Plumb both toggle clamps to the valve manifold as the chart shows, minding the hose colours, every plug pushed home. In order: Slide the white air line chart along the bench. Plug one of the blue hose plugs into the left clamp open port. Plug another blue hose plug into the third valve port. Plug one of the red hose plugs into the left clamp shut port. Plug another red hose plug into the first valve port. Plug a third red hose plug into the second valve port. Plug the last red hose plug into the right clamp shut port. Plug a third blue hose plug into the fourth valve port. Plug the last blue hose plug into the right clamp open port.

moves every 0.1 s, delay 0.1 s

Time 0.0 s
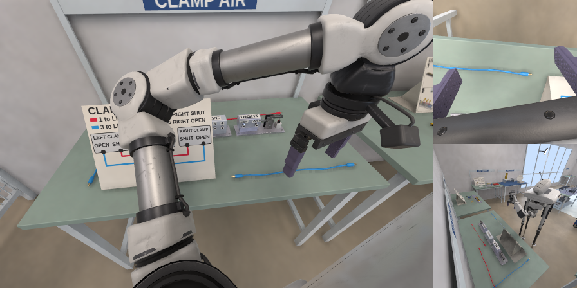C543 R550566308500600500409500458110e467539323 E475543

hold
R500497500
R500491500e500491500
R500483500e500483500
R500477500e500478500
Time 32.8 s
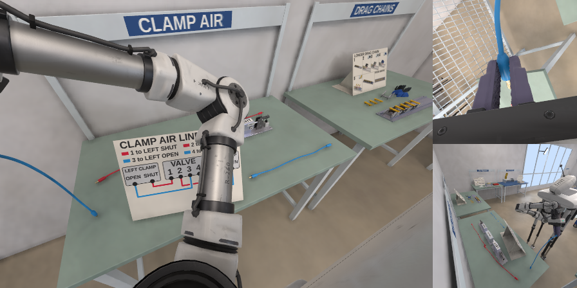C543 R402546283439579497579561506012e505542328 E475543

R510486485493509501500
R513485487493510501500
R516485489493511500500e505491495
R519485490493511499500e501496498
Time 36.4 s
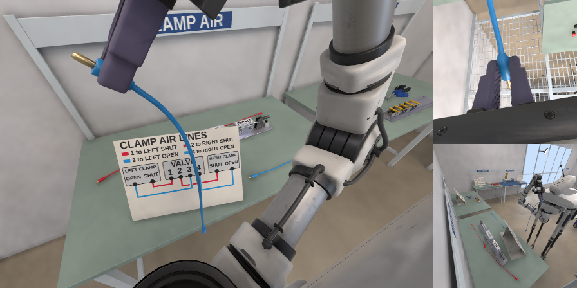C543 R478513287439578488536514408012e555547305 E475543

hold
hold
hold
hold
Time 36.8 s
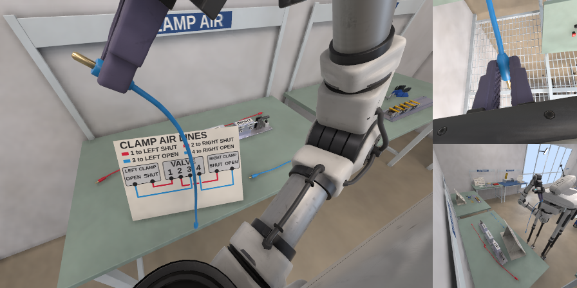C543 R478513287439578488536514408012e555547305 E475543

hold
hold
hold
hold
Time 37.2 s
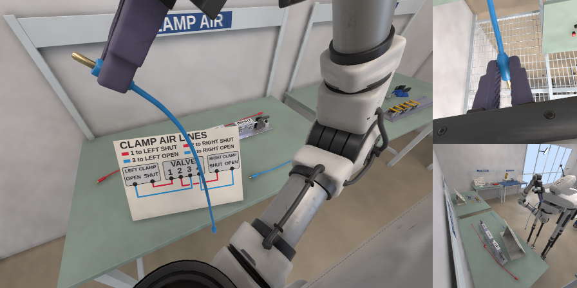C543 R478513287439578488536514408012e555547305 E475543

hold
hold
hold
hold
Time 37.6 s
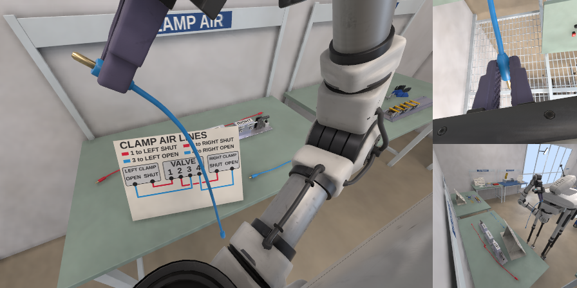C543 R478513287439578488536514408012e555547305 E475543

hold
hold
hold
hold
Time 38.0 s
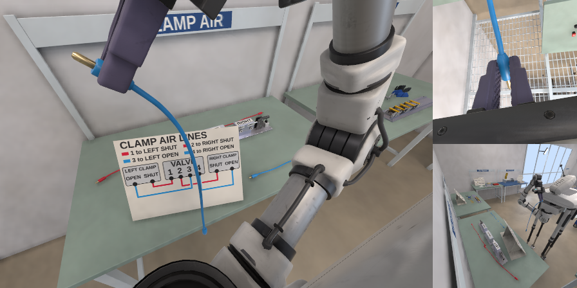C543 R478513287439578488536514408012e555547305 E475543

hold
hold
hold
hold
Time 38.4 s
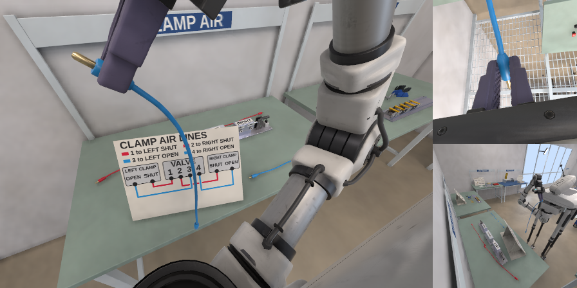C543 R478513287439578488536514408012e555547305 E475543

hold
hold
hold
hold
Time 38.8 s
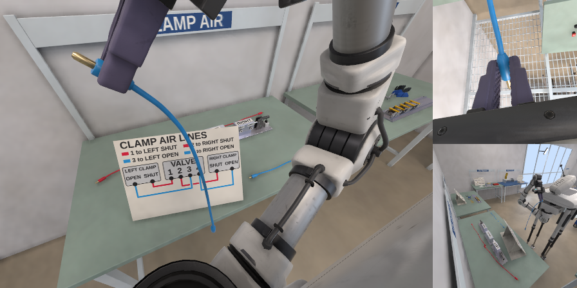C543 R478513287439578488536514408012e555547305 E475543

hold
hold
hold
hold
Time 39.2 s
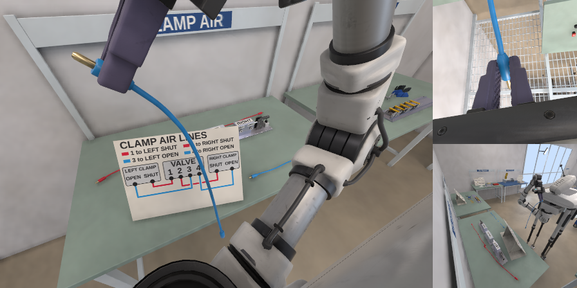C543 R478513287439578488536514408012e555547305 E475543

hold
hold
hold
hold
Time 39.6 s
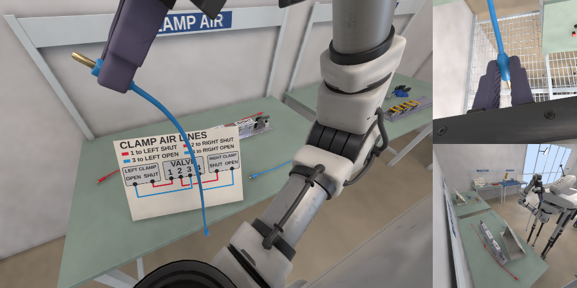C543 R478513287439578488536514408012e555547305 E475543

hold
hold
hold
hold
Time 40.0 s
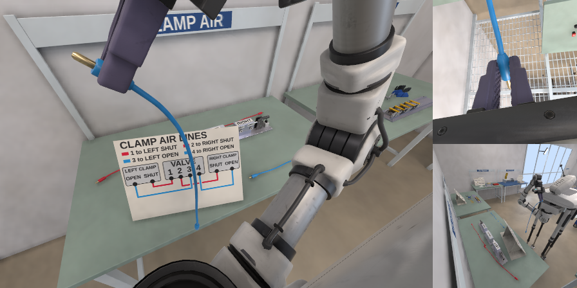C543 R478513287439578488536514408012e555547305 E475543

hold
hold
hold
hold
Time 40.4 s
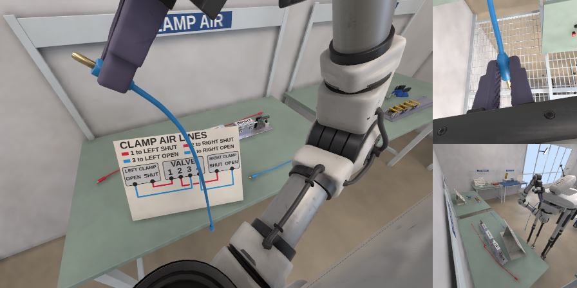C543 R478513287439578488536514408012e555547305 E475543

hold
hold
hold
hold
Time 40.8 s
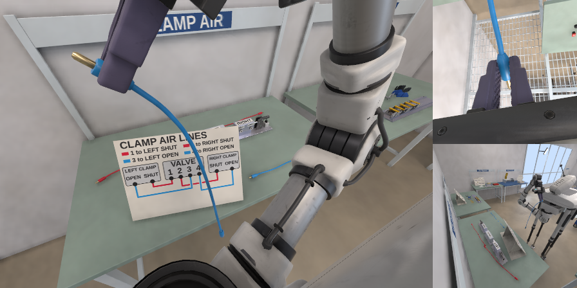C543 R478513287439578488536514408012e555547305 E475543

hold
hold
hold
hold
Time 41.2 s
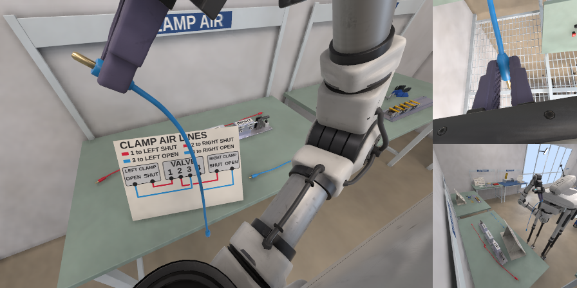C543 R478513287439578488536514408012e555547305 E475543

hold
hold
hold
hold
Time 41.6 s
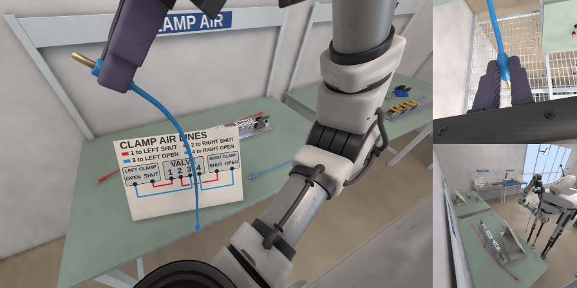C543 R478513287439578488536514408012e555547305 E475543

hold
hold
hold
hold
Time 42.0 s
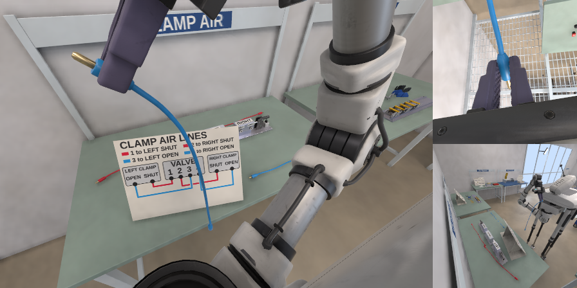C543 R478513287439578488536514408012e555547305 E475543

hold
hold
hold
hold
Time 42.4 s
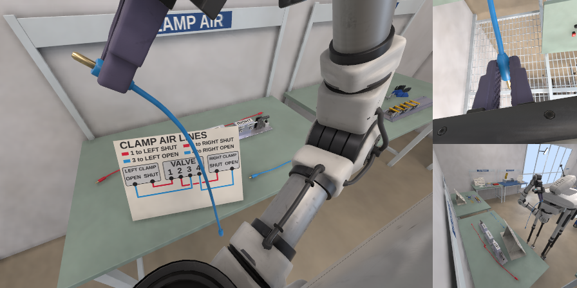C543 R478513287439578488536514408012e555547305 E475543

hold
hold
hold
hold
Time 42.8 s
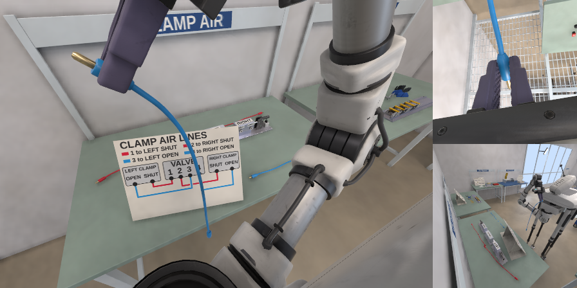C543 R478513287439578488536514408012e555547305 E475543

hold
hold
hold
hold
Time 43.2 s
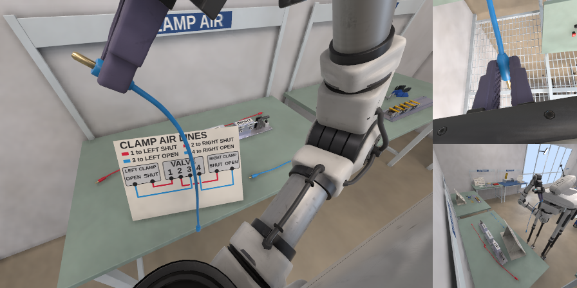C543 R478513287439578488536514408012e555547305 E475543

hold
hold
hold
hold
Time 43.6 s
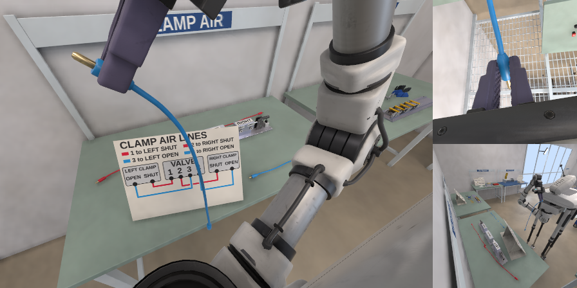C543 R478513287439578488536514408012e555547305 E475543

hold
hold
hold
hold
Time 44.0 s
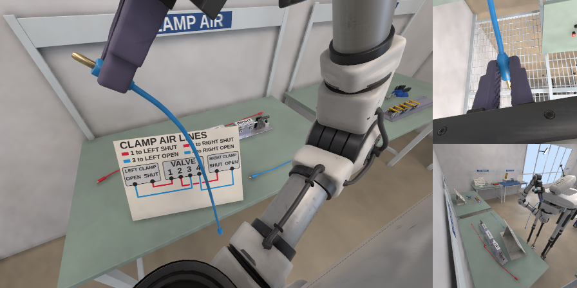C543 R478513287439578488536514408012e555547305 E475543

hold
hold
hold
hold
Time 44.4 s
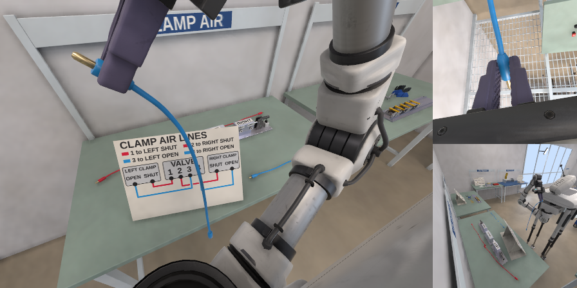C543 R478513287439578488536514408012e555547305 E475543

hold
hold
hold
hold
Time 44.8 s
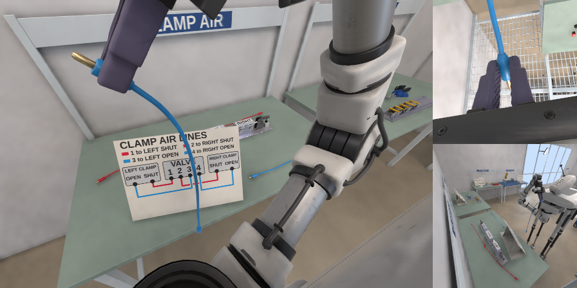C543 R478513287439578488536514408012e555547305 E475543

hold
hold
B503497498
B507491494
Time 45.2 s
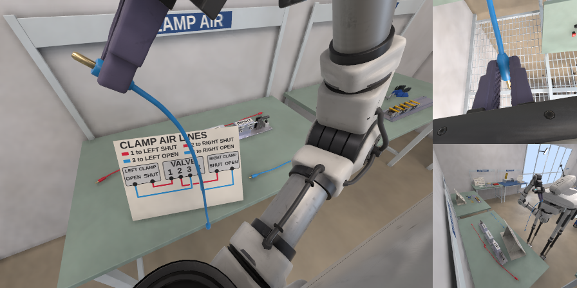C543 R478513287439578488536514408012e555547305 E475543

B512485489
B517480484
B521475481
B525470478
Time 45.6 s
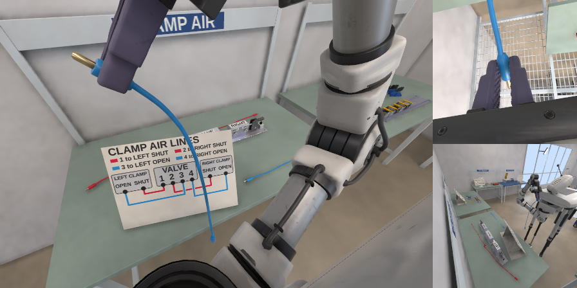C543 R478513287439578488536514408012e556547307 E475543

B528465474
B530462471
B532460470
B533459469
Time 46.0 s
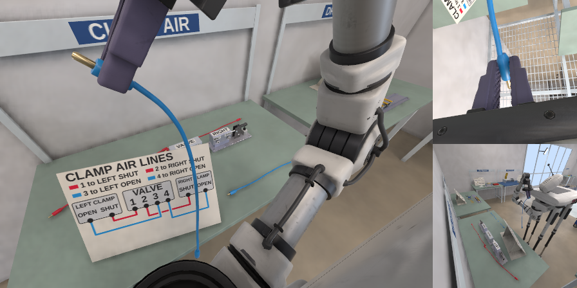C543 R478513287439578488536514408012e557547307 E475543

B534458469
B534458469
B533459469
B531461471
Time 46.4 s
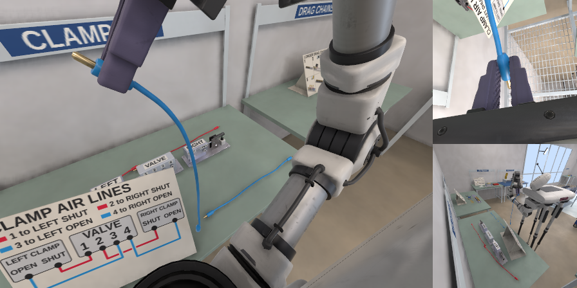C543 R478513287439578488536514408012e557547307 E475543

B529464473
B526468476
B522473479
B518478483
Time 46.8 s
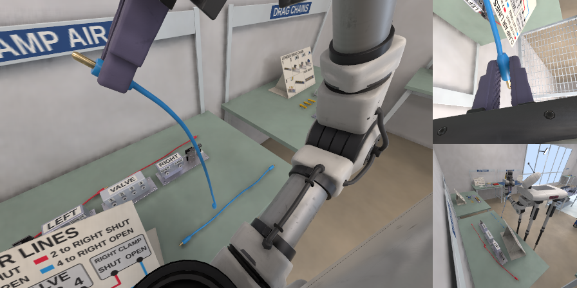C543 R478513287439578488536514408012e556547306 E475543

B514483487
B510489491
B505495496
hold
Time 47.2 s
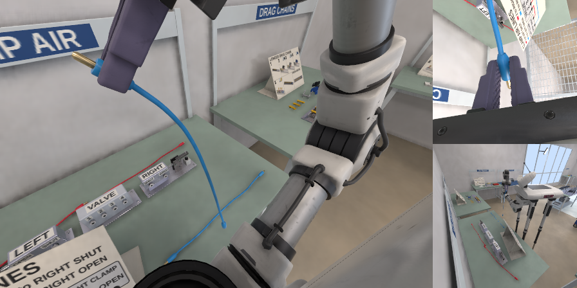C543 R478513287439578488536514408012e554547305 E475543

hold
hold
hold
hold
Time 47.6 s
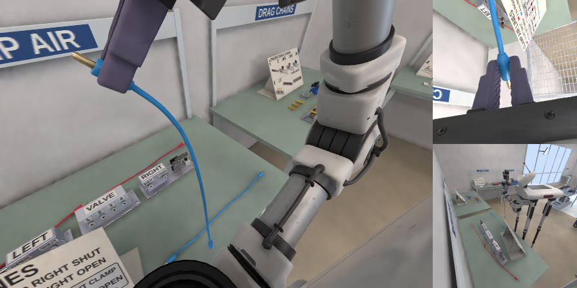C543 R478513287439578488536514408012e555547305 E475543

hold
hold
hold
hold
